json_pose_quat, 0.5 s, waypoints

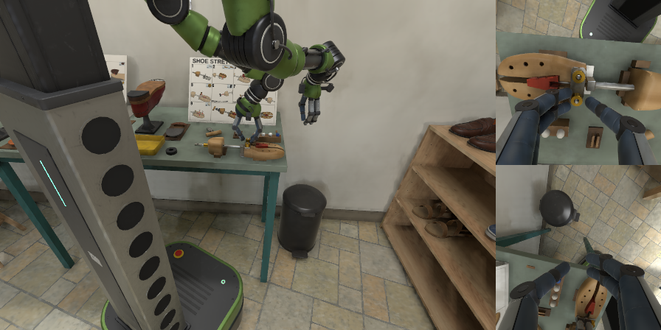R 546 -267 917, 0 -1 -100, -68 -73 1, 23, tips 0 -21 146, 12 19 146, -12 19 146. L 390 -102 859, 0 0 -100, -44 90 0, 19, tips 0 19 145, 12 -18 147, -12 -18 147. Base. Camera -292 -503 1265, 72 42 -56, 52 -86 2
{"right": {"position": [0.546, -0.267, 0.917], "rotation": [0.004, 0.931, -0.364, 0.002], "gripper": 0.023, "thumb": [0.000, -0.021, 0.146], "index": [0.012, 0.019, 0.146], "middle": [-0.012, 0.019, 0.146]}, "left": {"position": [0.390, -0.102, 0.859], "rotation": [0.001, -0.228, 0.974, 0.001], "gripper": 0.019, "thumb": [0.000, 0.019, 0.145], "index": [0.012, -0.018, 0.147], "middle": [-0.012, -0.018, 0.147]}, "base": [0.000, 0.000, 0.000]}

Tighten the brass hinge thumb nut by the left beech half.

{"right": {"thumb": [0.000, -0.020, 0.145]}, "left": {"position": [0.389, -0.101, 0.859], "rotation": [0.005, -0.412, 0.911, -0.011], "gripper": 0.020, "middle": [-0.012, -0.018, 0.146]}}
